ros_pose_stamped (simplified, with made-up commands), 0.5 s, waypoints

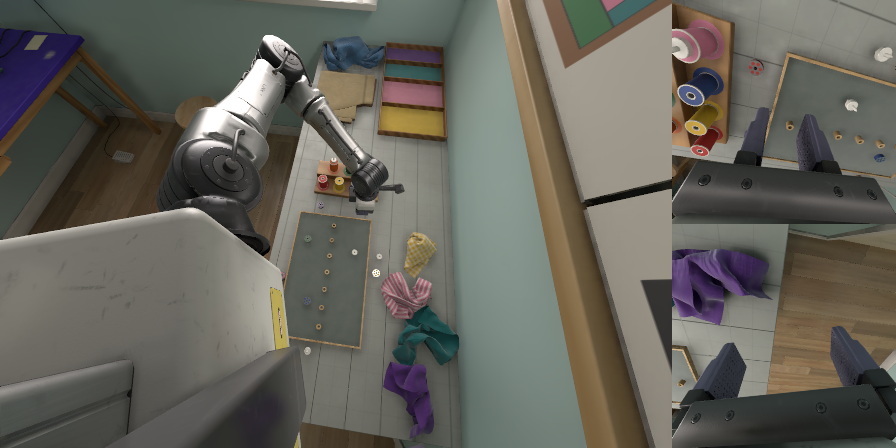R 293 -322 149, 0 0 -100, 0 -100 0, 94. L 322 358 135, 0 0 -100, -26 -97 -1, 34. Head 79 69. Camera 171 55 816, 7 35 -93, 98 -20 0
right_pose: {position: {x: 0.2930, y: -0.3215, z: 0.1488}, orientation: {x: 1.000, y: 0.000, z: 0.000, w: 0.000}}
right_gripper: {position: 0.0940}
left_pose: {position: {x: 0.3219, y: 0.3577, z: 0.1354}, orientation: {x: -0.992, y: 0.129, z: -0.002, w: 0.002}}
left_gripper: {position: 0.0337}
head: {pan: 1.371, tilt: 1.200}

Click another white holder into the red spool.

right_pose: {position: {x: 0.2930, y: -0.3213, z: 0.1486}, orientation: {x: 1.000, y: 0.000, z: 0.000, w: 0.000}}
left_pose: {position: {x: 0.2768, y: 0.2418, z: 0.0813}, orientation: {x: -0.992, y: 0.129, z: 0.000, w: 0.001}}
